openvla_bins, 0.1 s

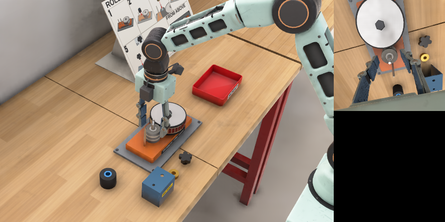R -40 40 1352, -6 74 67, 83 41 -38, 62. Base. Camera 1890, 7 -74 -67

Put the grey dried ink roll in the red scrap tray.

127 131 131 128 128 128 114 128 128 128
